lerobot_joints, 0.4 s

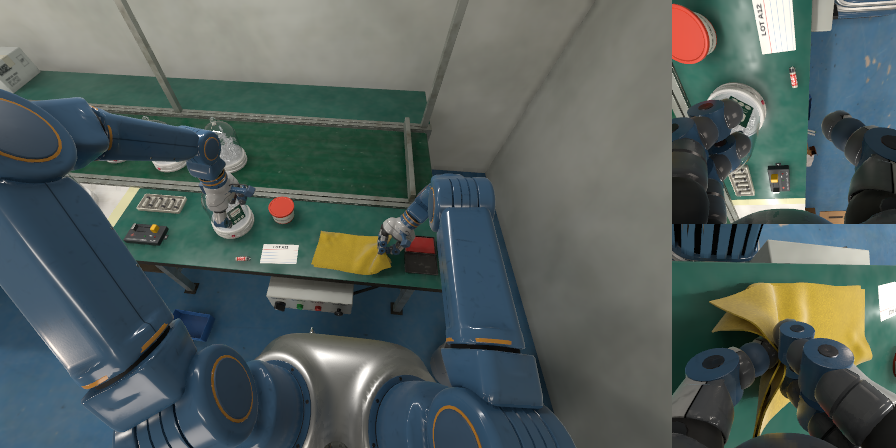R joints -3 82 -29 63 -137 -70 66, 494 -102 79, -35 53 -77, 22 85 49, 0, tips 0 -15 115, 16 1 116, -17 2 117. L joints 30 32 16 103 -39 47 10, 459 332 268, 0 0 -100, -100 0 0, 56, tips 0 40 116, 15 -39 117, -15 -38 117. Torso joints 277. Camera 51 7 850, 56 6 -83, 10 -99 0
{"right_j1.pos": -3.3, "right_j2.pos": 82.2, "right_j3.pos": -29.3, "right_j4.pos": 63.4, "right_j5.pos": -137.0, "right_j6.pos": -69.6, "right_j7.pos": 65.7, "right_grip.pos": 0, "right_thumb_x.pos": 0.0, "right_thumb_y.pos": -14.7, "right_thumb_z.pos": 115.2, "right_index_x.pos": 16.4, "right_index_y.pos": 1.4, "right_index_z.pos": 116.3, "right_middle_x.pos": -16.6, "right_middle_y.pos": 2.0, "right_middle_z.pos": 116.5, "left_j1.pos": 29.9, "left_j2.pos": 32.3, "left_j3.pos": 15.6, "left_j4.pos": 102.6, "left_j5.pos": -38.8, "left_j6.pos": 46.6, "left_j7.pos": 10.2, "left_grip.pos": 49, "left_thumb_x.pos": 0.0, "left_thumb_y.pos": 40.0, "left_thumb_z.pos": 115.9, "left_index_x.pos": 15.1, "left_index_y.pos": -39.0, "left_index_z.pos": 117.0, "left_middle_x.pos": -15.2, "left_middle_y.pos": -38.2, "left_middle_z.pos": 117.2, "t1.pos": 277.2}

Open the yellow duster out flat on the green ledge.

{"right_j1.pos": -5.8, "right_j2.pos": 87.9, "right_j3.pos": -33.4, "right_j4.pos": 56.3, "right_j5.pos": -139.1, "right_j6.pos": -70.2, "right_j7.pos": 74.4, "right_grip.pos": 0, "right_thumb_x.pos": 0.0, "right_thumb_y.pos": -11.4, "right_thumb_z.pos": 113.6, "right_index_x.pos": 15.3, "right_index_y.pos": -1.6, "right_index_z.pos": 114.7, "right_middle_x.pos": -15.4, "right_middle_y.pos": -0.6, "right_middle_z.pos": 115.4, "left_j1.pos": 29.9, "left_j2.pos": 32.3, "left_j3.pos": 15.6, "left_j4.pos": 102.6, "left_j5.pos": -38.9, "left_j6.pos": 46.6, "left_j7.pos": 10.2, "left_grip.pos": 49, "left_thumb_x.pos": 0.0, "left_thumb_y.pos": 40.2, "left_thumb_z.pos": 115.9, "left_index_x.pos": 15.2, "left_index_y.pos": -39.0, "left_index_z.pos": 117.0, "left_middle_x.pos": -15.0, "left_middle_y.pos": -38.7, "left_middle_z.pos": 117.0, "t1.pos": 277.2}
